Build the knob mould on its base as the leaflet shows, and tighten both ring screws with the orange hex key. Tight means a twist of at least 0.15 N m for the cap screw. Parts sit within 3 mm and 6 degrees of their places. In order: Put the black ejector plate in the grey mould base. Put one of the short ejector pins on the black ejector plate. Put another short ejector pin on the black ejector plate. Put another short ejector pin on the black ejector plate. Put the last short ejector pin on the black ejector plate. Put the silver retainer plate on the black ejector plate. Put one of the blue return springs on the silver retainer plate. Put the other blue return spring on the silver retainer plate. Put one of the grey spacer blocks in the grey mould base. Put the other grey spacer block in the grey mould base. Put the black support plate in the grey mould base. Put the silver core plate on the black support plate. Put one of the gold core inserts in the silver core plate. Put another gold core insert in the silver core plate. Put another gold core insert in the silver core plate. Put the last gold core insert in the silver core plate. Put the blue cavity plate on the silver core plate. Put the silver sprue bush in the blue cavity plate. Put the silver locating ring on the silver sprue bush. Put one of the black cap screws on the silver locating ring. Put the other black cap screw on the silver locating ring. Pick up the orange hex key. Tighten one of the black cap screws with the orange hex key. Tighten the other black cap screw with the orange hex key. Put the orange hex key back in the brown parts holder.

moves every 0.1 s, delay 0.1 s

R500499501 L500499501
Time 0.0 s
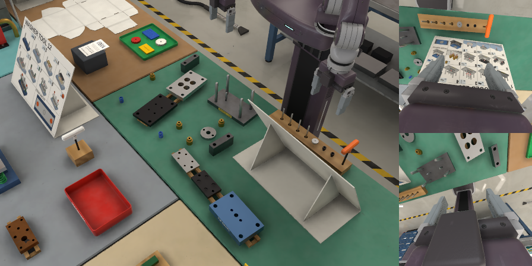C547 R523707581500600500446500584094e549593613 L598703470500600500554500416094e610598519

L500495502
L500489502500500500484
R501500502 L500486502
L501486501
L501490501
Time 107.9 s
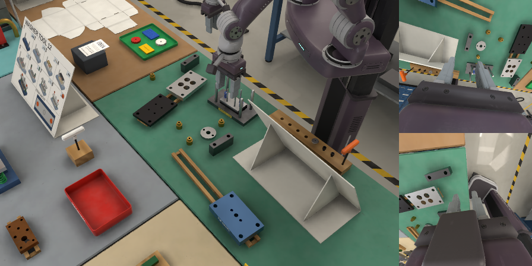C547 R516737619500600500571500570030e549618616 L522707485501600500434501576049e573607502

L495556499500502502503
R501499500 L501557499
L502556500
L502556499499500501496
L501554498
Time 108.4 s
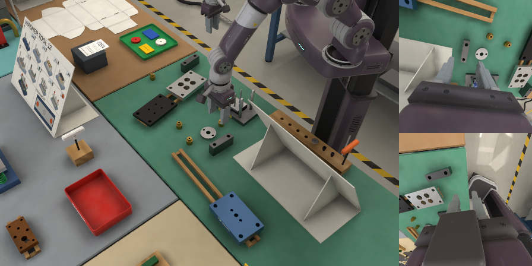C547 R516737619500600500571500570030e549618616 L518739485501600501439500579052e556628497

L500548498
L500540499
L500528500
L501516500
L501509500
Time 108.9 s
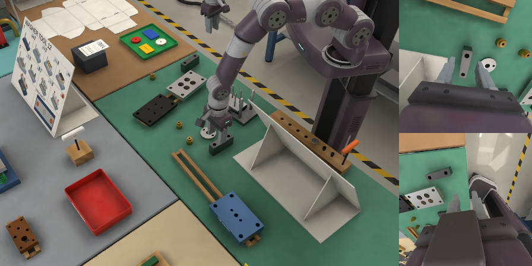C547 R516737619500600500571500570030e549618616 L517761484501600500439500579048e550643495

hold
L501502500
hold
hold
hold
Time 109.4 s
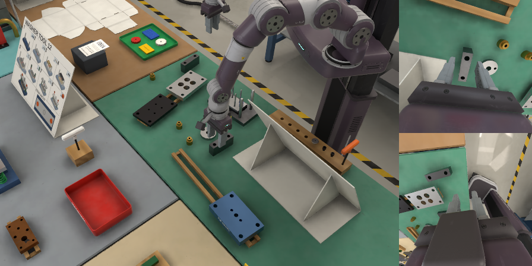C547 R516737619500600500571500570030e549618616 L517763484500600500439500579048e550644495

hold
hold
R501500499
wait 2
Re494498500 L500505500
L500512501
R501499500 L500516501
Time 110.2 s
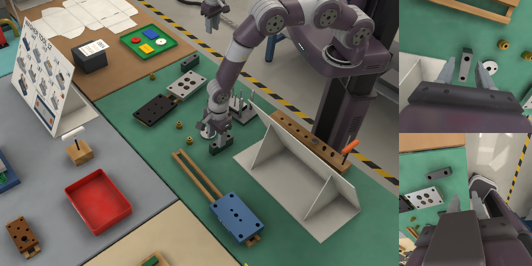C547 R516738619500600500571500570030e548618616 L517764484500600500439500579048e549645495

L501516501
L500510500
L501507500
L500504499
L500502499500501500500
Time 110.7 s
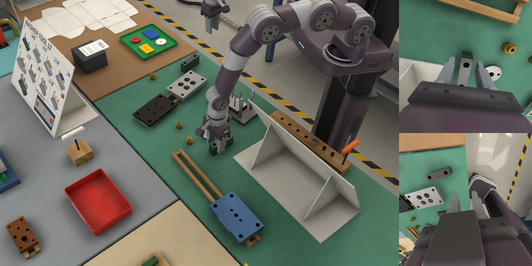C547 R516738619500600500571500570030e547618616 L517771485500600500439500579048e547651495

hold
hold
L501499500500500501460
L501499500500500500460
L501499500500500500460
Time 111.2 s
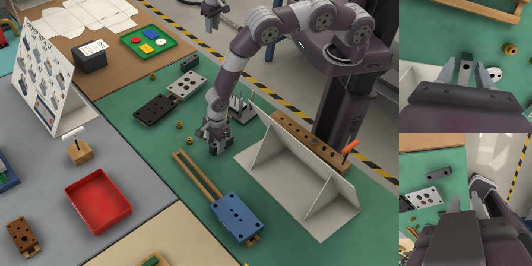C547 R516738619500600500571500570030e547618616 L517772484500600500439500580041e547652494

hold
hold
hold
L501487501
L501473501
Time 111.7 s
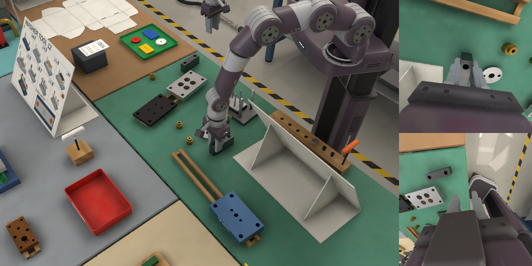C547 R516738619500600500571500570030e547618616 L517772484500600500439500580026e547652494

L500456501
L502444503
L505440509500499499500
L510444516500498499500
L518458528501498500500
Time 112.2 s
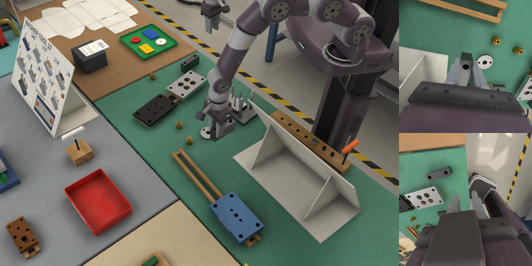C547 R516737618500600500571500570030e548617616 L518750486500600500439500579026e553633497

L524472538501497499500
L528485544500496499500
L529493547500496499500
L531497548501496499500
L530497546501496499500
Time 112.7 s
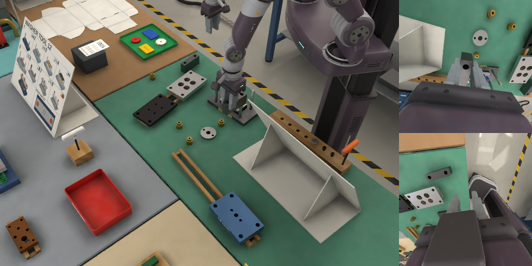C547 R516738619500600500571500570030e547618616 L529738506499600499434500575026e561618511

L527498540501496499500
L523500532501497498500
L515503520
L509505509
L505504502501500500500
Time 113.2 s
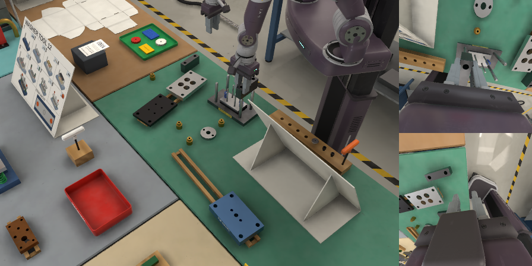C547 R516738619500600500571500570030e547618616 L541739525500600499429500571026e564616523

L502501500
hold
L502497500
hold
hold
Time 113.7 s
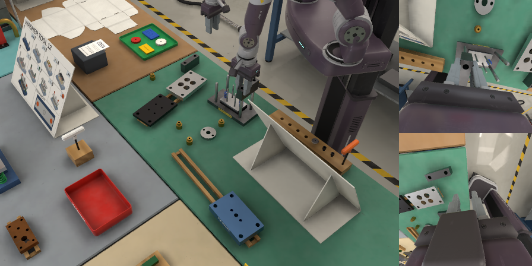C547 R516738619500600500571500570030e547618616 L542741526499600500430500571026e563617524

L501497500501500499500
hold
hold
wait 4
L502498500
L502500500
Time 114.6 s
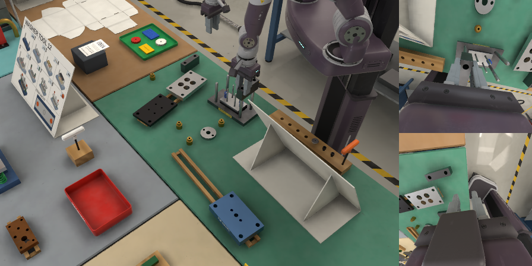C547 R516738619500600500571500570030e547618616 L542741526500600500430500571026e563617524

L502502499
L502501499
L502500500500499499500
L502500501
L502500501
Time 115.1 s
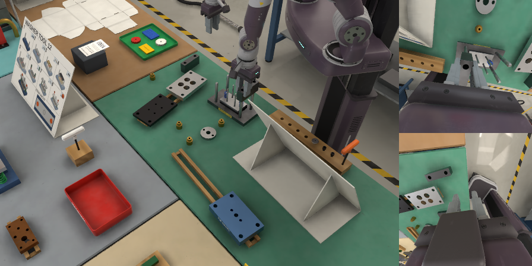C547 R516738619500600500571500570030e547618616 L542743526500600500429500570026e562619524

L501501500
L501500500
hold
hold
L501502500
